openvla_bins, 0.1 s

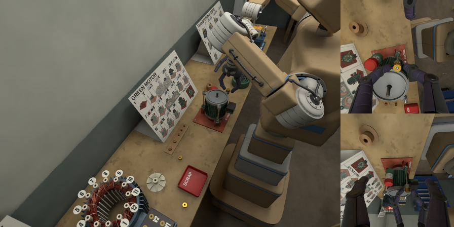R 314 -214 1048, -23 90 36, 82 38 -43, 126, tips 0 -75 146, 0 74 147. L 293 -123 988, 8 65 76, 78 43 -45, 27, tips 0 22 146, 0 -21 147. Base. Camera 862, -9 -65 -76

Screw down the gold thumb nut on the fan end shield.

128 128 128 128 128 128 254 128 128 128 128 128 128 128 128 128 128 128 128 41 128 124 128 128 132 128 128 128 128
